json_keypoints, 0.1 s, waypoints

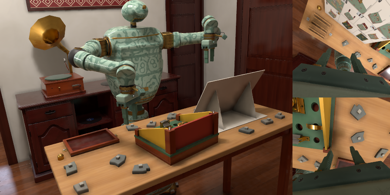R 573 -302 163, 1 1 -100, 48 -88 0, 54. L 390 322 323, 0 0 -100, 37 -93 0, 62. Base. Camera 1493 -716 555, -84 46 -29, 49 87 -6
{"right": {"points": [572.3, -303.1, 282.5, 555.4, -269.7, 162.6, 590.8, -335.0, 162.5]}, "left": {"points": [390.7, 321.8, 442.9, 405.7, 283.7, 322.9, 375.0, 359.8, 322.9]}, "base": [0.0, 0.0, 0.000]}

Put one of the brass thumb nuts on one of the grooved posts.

{"right": {"points": [531.2, -393.0, 256.5, 500.3, -372.4, 136.5, 562.3, -413.5, 136.5]}, "left": {"points": [390.8, 321.7, 443.1, 405.4, 283.7, 323.0, 374.7, 359.8, 323.2]}, "base": [-0.2, -0.4, -0.001]}
